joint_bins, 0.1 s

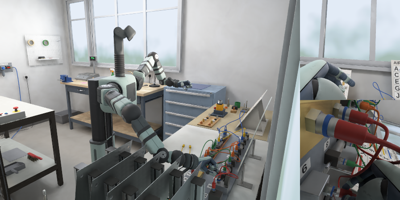R joints 88 41 24 53 -44 -3 -116, 690 -355 80, 82 -17 -54, 33 92 21, 0, tips 5 32 102, 13 49 106, 6 37 53, -8 36 47. L joints 166 47 -55 119 -75 -1 -23, 445 384 319, 56 -72 -41, -81 -37 -45, 16, tips 13 -19 104, 13 -59 105, 6 -37 62, -8 -34 55. Torso joints 789. Base. Camera 669 -1214 632, -31 92 -25, 95 32 -1

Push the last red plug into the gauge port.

130 128 127 131 129 129 127 0 128 127 129 128 129 129 128 128 128 128 128 128 128 128 128 128 128 128 128 53 128 128 128 128 128 128 128 128 128 128 128 128 128 128 128 128
